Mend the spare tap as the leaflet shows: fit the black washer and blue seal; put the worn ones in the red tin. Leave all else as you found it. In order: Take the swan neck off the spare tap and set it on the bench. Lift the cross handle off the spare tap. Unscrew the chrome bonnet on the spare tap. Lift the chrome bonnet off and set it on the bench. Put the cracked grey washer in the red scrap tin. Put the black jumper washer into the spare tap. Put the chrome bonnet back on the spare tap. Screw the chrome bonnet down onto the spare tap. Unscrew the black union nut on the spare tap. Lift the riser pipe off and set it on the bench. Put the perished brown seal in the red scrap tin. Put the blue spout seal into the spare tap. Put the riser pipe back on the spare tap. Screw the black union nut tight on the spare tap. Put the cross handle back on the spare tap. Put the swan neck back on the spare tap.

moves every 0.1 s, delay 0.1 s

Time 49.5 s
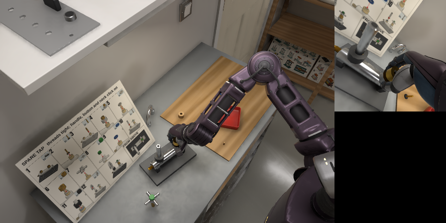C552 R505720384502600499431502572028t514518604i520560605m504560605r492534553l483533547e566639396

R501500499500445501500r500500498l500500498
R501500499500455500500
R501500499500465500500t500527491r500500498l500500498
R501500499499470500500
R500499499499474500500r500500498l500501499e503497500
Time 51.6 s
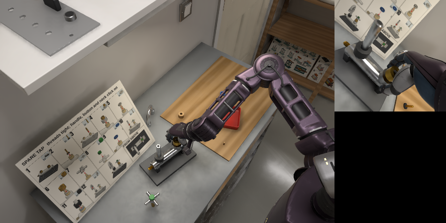C552 R505720384500600499430501571045t512510605i520568605m505568606r492533554l482533548e572648403

R500499499501549499500r500500501l500500501e457468453
R501499499501548499500r500500501l500500501e464480457
R501499499500548499500e469491463
R500499499500544500500e475497469
R500499498500527500500
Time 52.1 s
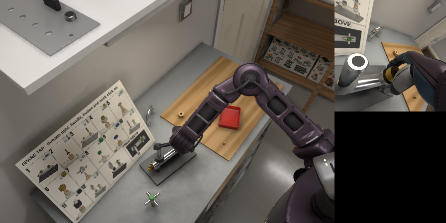C552 R506720384500600499511501599045t512510605i520568605m505568606r492534555l482533550e552636383

R500499498
hold
hold
R500500498501498500500t500507500i500493500m500492500
R500500498501497500500t500512500i500488500m500488500
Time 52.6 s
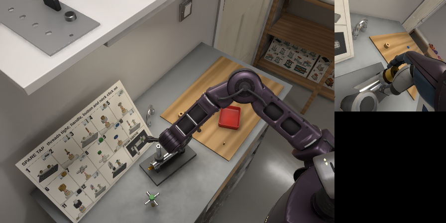C552 R506720383500600499534501594045t512510605i520568605m505568606r492534555l482533550e549636378

R500499499500496500500t500512500i500488500m500488500
R500499499500493500500t500501500i500499500m500499499
R500499499500475500500t501511497i499496498m500495497r500500499l501500499
R500500499500455500500t502523493i499491497m499490495r500500497l501500498e522491519
R500499499500446500500t503529490i498486496m499486495e533502536
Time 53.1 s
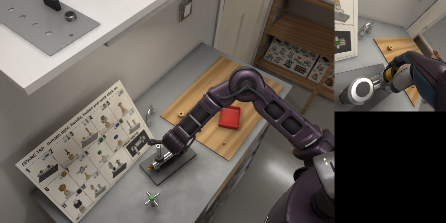C552 R505720384500600499516501599031t513517605i520561606m505561605r492534555l482533550e551635379

R500499499500444500500t502528490l501500498e538508541
R500499499499443500500t502529490i498484496m500484495r500500498l501500498e545519545
R500499499500443500500i499485496m501485495r500500498e551529546
R500499499500444501500t501528490r500500498l500500498e550529538
R500499499500446501500e540519524
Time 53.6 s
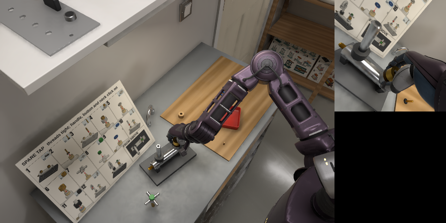C552 R505720384502600500424501565028t514518604i520560605m504560605r492534552l483533546e571641400

R500499499500455500500t501529489r500500498l500500498
R500499499500465500500
R500499498499470500500
R500499499499474500500r500501498l500501499e503497500
R500499499500484500500
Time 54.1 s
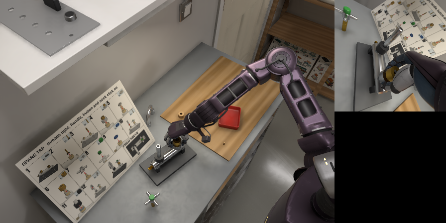C552 R504720383501600500400501492028t512519604i521559605m505560605r492533549l483533544e583644406

hold
hold
Rt502528490r499501500l500501500
R500499499501502500500t500514497i499493499m500493498r500501500
R500499499500505500500t500499500i500501500m500501500r500499500l500499500e502503502
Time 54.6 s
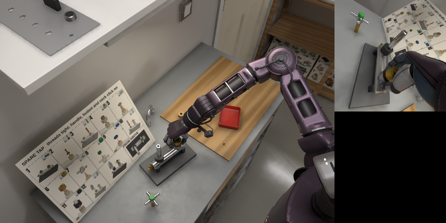C552 R504720383501600500402501479028t513519604i521559605m505560605r492534548l482534543e583644407

R501500498500515500500t500498500i500502500m500502500r500499500l500499500e505513506
R501500499500527499500t500496500i500504500m500504500e503517506
R500499500501535500500t501492500i499509500m500508500r500500502l500500501
R499499499501541500500t501494500i499509500r500500503l501499503
R499499498500546501500t500497500i499503500m500503500r500499503l501499505
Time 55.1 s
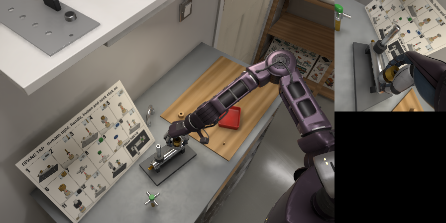C552 R505720384502600500401502514039t512513605i521565605m505565606r492534548l482533543e583649408

R499500498500548501500r500500505e469496487
R500500497500548500500t500501500e461482477
R500500497501548499500l500501502e455469465
R500500498501548499500r500500502l500500501e454463455
R501499499501548499500l500500501e460473456
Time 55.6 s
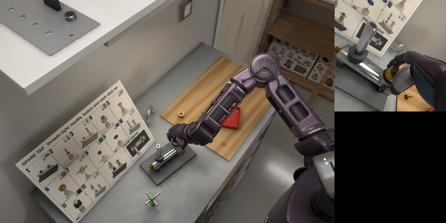C552 R505720384500600499445501584045t513511605i520568605m505568606r492534554l482533549e567644399

R501499499500549499500e466485461
R502500499500548499500e470492463
R501499499500542499500e476498471
R500499498500525499500
hold
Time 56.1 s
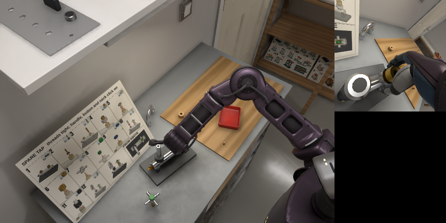C552 R506720384500600499527501596045t513511605i520568605m505568606r492533556l482533550e550636379

hold
hold
R500499499501498500500t500508500i500492500m500491500
R500499499501497500500t500512500i500488500m500487500
R500499499500496500500t500511500i500488500m500488500
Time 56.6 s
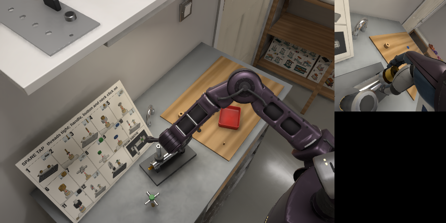C552 R506720383500600499533501594041t513512605i520566606m505566606r492533556l482533550e549637378

R500499499500493500500t500505499i499498499m500498498
R500500499500475501500t501517495i499494498m500494496r500500498l500501499
R500500499500455500500t502527490i498489496m500489494l500500498e522491519
R500499499500445500500t503528490i499487496m500487495r500500497l501500498e532500534
R500499499500444500500t502529490i498485496m500485495l501500498e539508541
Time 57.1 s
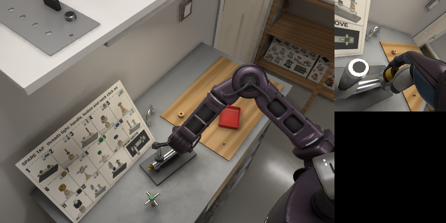C552 R505720384501600499496501600029t513518604i520560605m505560605r492534554l482533549e554634382

R500499499499444500500r500500498l501500498e546520546
R500499499499444500500r500500498l500500498e551531547
R500499499500443501500r500500498l500500498e550531539
R501499499500445501500e541520524
R501499499500454500500r500500498l500501498
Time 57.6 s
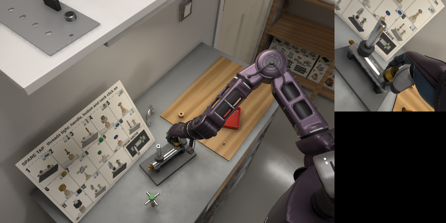C552 R505720384501600500412501548028t513518604i520560605m505560605r492533551l483533546e576645404

R500500498500464500500
R500500498499469500500
R500499499499475500500r500501499l500501499
R500499499500486500500
R500499499500495500500
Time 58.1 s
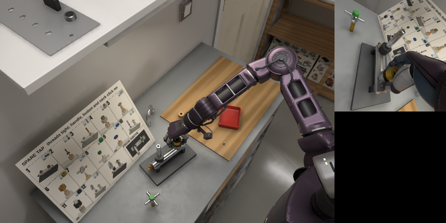C552 R504720383501600500402501483028t513519604i520560605m505560605r492534549l482534544e583644406

Rr499501499
hold
Rt501519495i499490498m500490497e502503502
R500499498501502500500t500505499i500498499m500498499r501500500
R500499498500507500500t500499500i500502500m500501500r501499501e503506503
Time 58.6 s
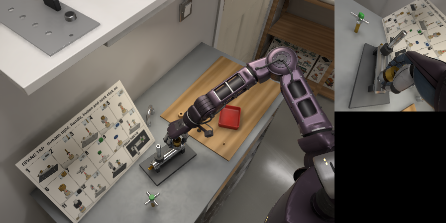C552 R504720383501600500402501478029t513519604i520560605m505560605r491535548l482535543e583645407

R501500498500519499500t500497500i500504500m500503500e504516506
R501499498500530500500t500493500i499506500m500506500l500500501
R500499499501537501500t501492500i499508500m500507500r499500503l500500502
R499499499501543501500t500496500i500504500m501505500r499499503l500499502
R499500498500547500500i500501500m501501500r500499503l500498505
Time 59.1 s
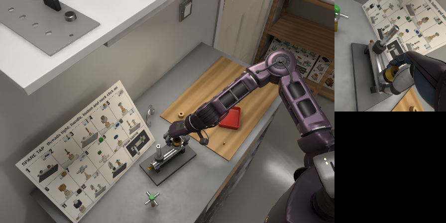C552 R505720384501600500402501518043t513511604i520567605m505567605r492534549l482535544e583650408

R499500498500548500500i500499500r500501503e466495485
R500500498500548500500r500501503e459479474
R500500498500548499500r500501503e456466463
R500500499501548499500r500500502l500500501e456464455
R501499499501549499500e460474455
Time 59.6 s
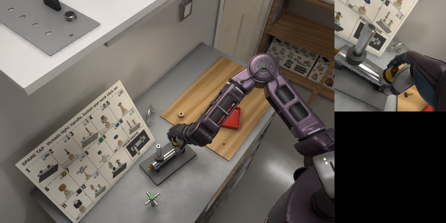C552 R505720384500600499450501586045t513510604i520568605m506568605r492534554l482533549e565643398

R501499499501548499500e466484459
R501499500500548499500e471493464
R500499499500538500500e479498473
R500499498500519500500
hold
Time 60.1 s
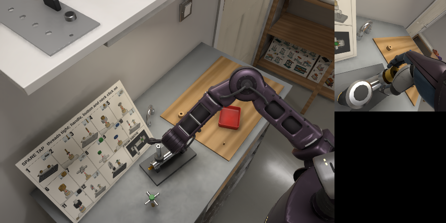C552 R506720384500600499530501595045t513510604i520568605m506568605r492534555l482533550e549636378

hold
hold
R500500499500498500500t500512500i500488500m500488500
R500500499500497500500
R500500499500497500500t500511500i500489500m500492500
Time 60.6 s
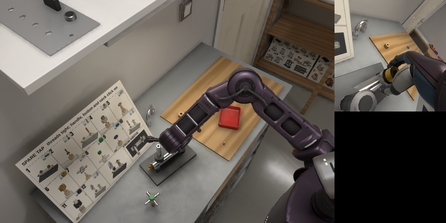C552 R506720383500600499533501594039t513513605i520565605m506565606r492534555l482533550e549636378

R500500498500493500500t500505499i500498499m500497498
R500500498500474500500t501516496i499493498m499492497r500500498l501500499
R500500499500455500500t502527491i498488496m499487494l501500498e521491518
R501500499500445500500t502529490i498486496m499485494r500500497e532501535
R501499499500443500500t502530489i498484496m500484494l501500498e540512545
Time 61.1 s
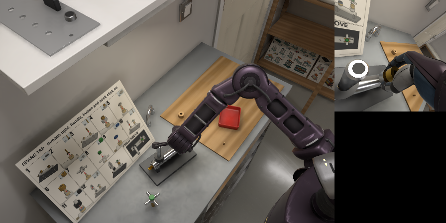C552 R505720384501600499497501600029t513518605i520560605m505560605r492534554l482533549e553633382

R500500499500444500500t502529490r500500498l501500498e546525549
R500499499500444500500r500500498e549531545
R501499499500444501500r500500498l500500498e550529537
R501500499500445501500
R501500499500454500500t501529489r500500498l500500498
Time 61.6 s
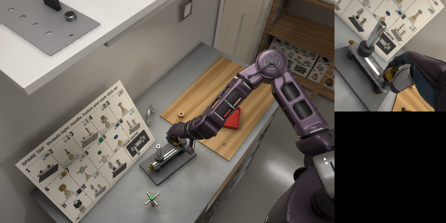C552 R505720384501600500412501548028t513519605i520560605m504560605r492534551l483533546e576644404

R501500499500465500500
R500500499499470500500
R500500500499474500500r499501499l500501499e502498500
R500500500500484500500
hold
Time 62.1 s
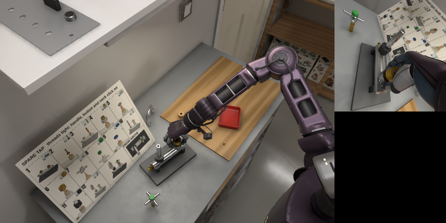C552 R504720383501600501401501483028t512519604i520559606m504560605r492534549l482533544e583643406

hold
Rt502527491m500485495r500501499l500501500
R500499499500502500500t500514497i499493498m500492498
R500499499500505500500t500499500i500501500m500501500r500499500l500499500e502504502
R500500499500516500500t500498500i500502500m500502500r500499501l500499500e505513506
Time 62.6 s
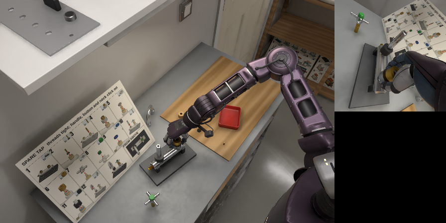C552 R504720383501600501402501479029t513518604i521560606m504560605r491535548l482534543e583643406

R500500499500527500500t500496500i500504500m500504500e502517506
R500500500500535500500t501492500i499508500m500508500r500500502l500500501
R499499499501541500500i499507500r500500503l501499503
R499499498501546500500t500497500i499503500m501503500l501499505
R499499497500548501500m501499500e469497487
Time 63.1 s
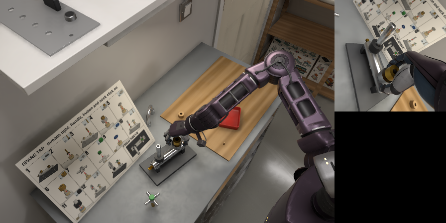C552 R505720384502600500404502529045t513511605i520568606m504569606r492534550l482533545e582649408

R500500497500548500500r500500502e462488479
R500500497500548499500l500500502e457475468
R500500498501548499500r500500502e455466457
R500499499501548499500r500500502e459469454
R500499499501548500500e464480457
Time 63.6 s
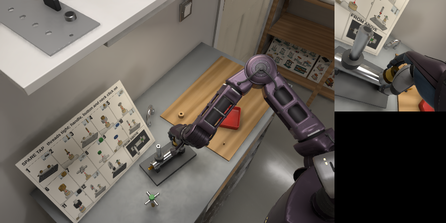C552 R505720384501600499461501592045t513510605i520568606m505568606r492534553l482532549e562641394

R501499499500548500500r500500502e470492464
R500499499500542499500e476498471
R500499498500525499500
hold
hold
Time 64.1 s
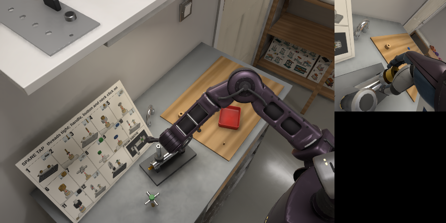C552 R505720384500600499533501594045t512510605i520568606m505568606r492534556l482532550e549636378

hold
R500499499500498500500t500508500i500492500m500491500
R500499499500497500500t500512500i500488500m500487500
R500500499500496500500t500512500i500488500
R500500498500493500500t500499500i500496500m500499499
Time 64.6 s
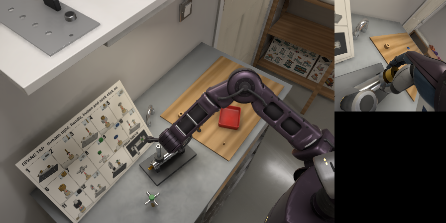C552 R506720384500600499532501595032t512516605i520561606m505561606r492534556l482532550e549636378

R500500498500475500500t501511497i499495498m500493497r500500499
R500500498500455500500t501523493i499490497m499488495r500500497l500501498e522491518
R501500498500445500500t502531489i498485495m499484494l501500498e533501535
R501499499500444501500l501500498e539508541
R501499499499444501500i498484496m500483494r500500498l501500498e546519546
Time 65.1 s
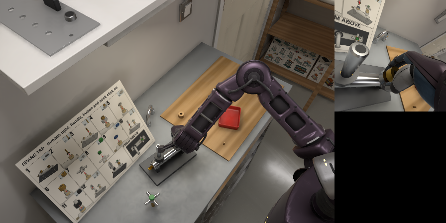C552 R505720384501600500476501597029t514518604i520559605m505560605r492534553l482533548e557634386

R501499498500443500500r500500498e551530547
R501500499500443500500r500500498l500500498e550534540
R501500499500445500500
R501500499500455500500t500529490i498484495r500500498l500500498
R500500499499465500500
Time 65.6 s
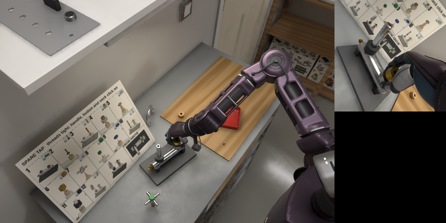C552 R504720384502600501404501529028t514518604i520559606m505560606r492534551l482533546e580645406

R501500500499470500500
R500500500500475500500i499485495r500501498l500501499e502499500
R500500500500485500500
hold
Rt500525492i498488497m500486495r500501499l500501499
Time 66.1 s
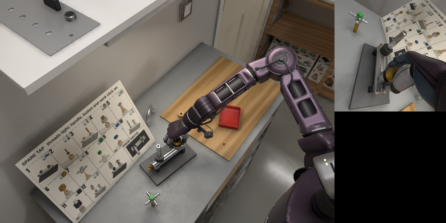C552 R504720383501600501402501479028t513518605i520558605m505560606r492534548l482534544e583644407

Rt500528490i498486496m499484494
Rt500522494i498490497m499488496
R500499500500502500500t500506499i500497499m500496499l500500501
R500500500500506500500t500499500i500501500m501501500r500499501l500499501e502504502
R500500499500517500500t500497500i500503500m500503500e503513505
R501500499500528500500t500495500i500505500m500505500e503516506
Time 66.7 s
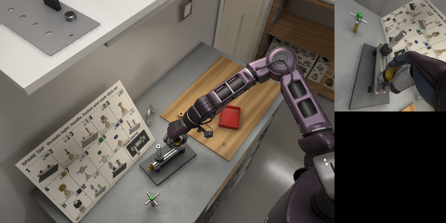C552 R504720383501600501402501482031t513516605i521560605m506561606r492535548l482534543e584645407

R500499500500536500500t500492499i499509499m500508499r500500503l500500501
R499499499501542500500t500495500i499508500m500506500r500499503l501499504
R499500498501546500500t500498500i499503500m500502500
R499500498500548501500t500501500m500499500r500500502e468496486
R500500498500548500500i500498500r500500502e461481476
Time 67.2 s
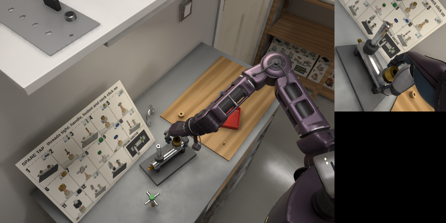C552 R505720384501600500412501547047t513510604i520570605m506569606r492534551l482533547e579650407

R500499498500547499500l500500502e456468464
R500499497501547499500r500500502e455463455
R501499498501549499500e460474456
R501499499501549499500r500500502l500500501e466486461
R501499500500549499500e469492462
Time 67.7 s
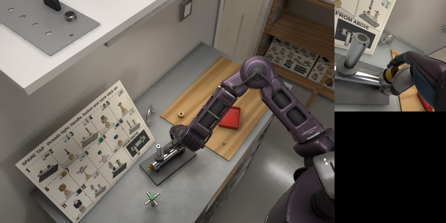C552 R505720384500600499479501598045t513511604i520568605m506568606r492534554l482533549e558637389

R500499499500541500500
R500499497500523500500
hold
hold
R500499499501498500500t500504500i500496500m500496500
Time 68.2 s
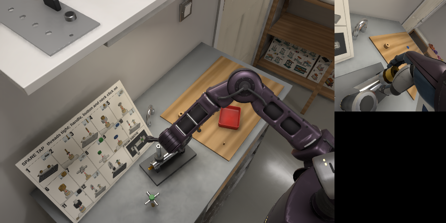C552 R506720383500600499534501594045t513511604i520568605m506568606r492534555l482533550e549637379

R500499499501497500500t500512500i500488500m500487500
R500500499500496500500i500488500
R500500499500492500500t500502500i500499500m500498499
R500500499500475500500t501512497i499497498m499496497r500500499l500500499e510490504
R500500499500456500500t501523493i499491497m499490495r500500497l501500498e521490517
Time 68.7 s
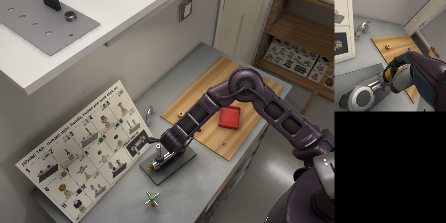C552 R506720384500600499527501596032t513516605i520560606m506561606r492534555l482533550e550636379

R501500499500445500500t501529490i499488496m500487495e532499533
R501499499500443500500t501527491i499488497r500500498l501500498e539508542
R501499499499443500500t501528490i498486497m500485495r500500498l500500498e546521547
R501500499500443500500r500500498l500500498e552532548
R501500500500443501500r500500498l500500498e550531538
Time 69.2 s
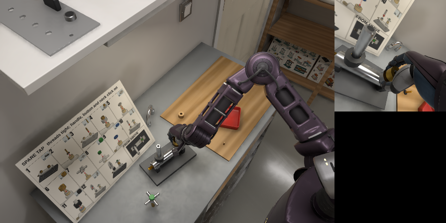C552 R505720384501600499439501579028t514519604i520560605m506560605r492533552l483533547e566638396

R501500500500445500500e541521525
R501500500500453500500t500528490r500500498l500501498
R501500500500464500500
R501500500500469500500
R500500500500474501500r499501499l500501499
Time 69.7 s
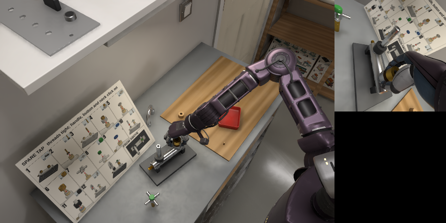C552 R504720383501600501400501503028t514519604i520560605m505561605r492533549l482533544e583645407

R500500501499485501500
hold
hold
Rt499527491r500501499l500501499
R500500500t499518495i499490498m500490497
R500500500501502500500t500504499i500498499m500497499r500500501l500499500e501503501
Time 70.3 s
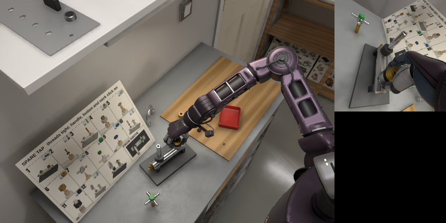C552 R504720383500600500402500478028t514519604i520560605m505561605r491534548l482535543e584644407

R500500500501507499500t500499500i500502500m500501500r500499501l500499501e502507503
R500500499500519499500t500497500i500504500m500503500e504515506
R500500499500530500500t500493500i499506500m500506500r500500501
R499500500500538500500t500493500i499507500m500507500r500500503l501499502
R499499499500544500500t499495500i500504500m500505500r500499503l501499504
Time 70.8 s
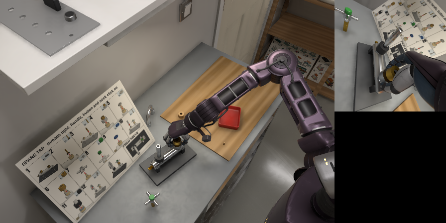C552 R505720384501600501400501503037t514515604i520565605m505565605r492534549l481534544e585649409

R499499498500547501500t499499500i500501500m500501500r500498503
R499500497501548501500m500498500r500500504e466494485
R500500497501548500500i500499500l500500501e458479474
R500500498500548499500m500499500l500500501e455466462
R500500498500548499500r500500501l500500501e456463454
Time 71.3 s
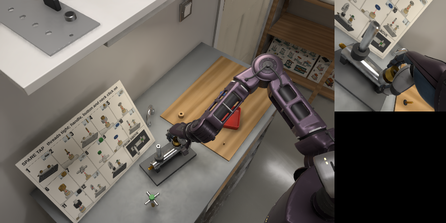C552 R505720384500600499435501576044t513511604i520568605m505568605r492533554l482533548e570647402

R500499499501548499500r500500501l500500501e461475456
R500498500501548499500l500500501e466485459
R500499499500548499500l500500501e470493463
R500498498500538500500e479497473
R500499498500519500500
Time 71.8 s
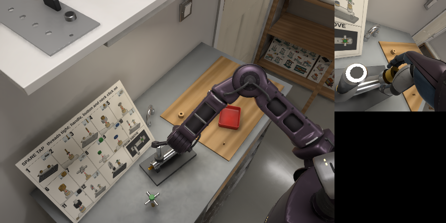C552 R506720384500600499518501598044t513511604i520568605m505568605r492534555l482533549e551636381

hold
hold
hold
R500499499500498500500t500512500i500488500m500488500
R500499499500497500500
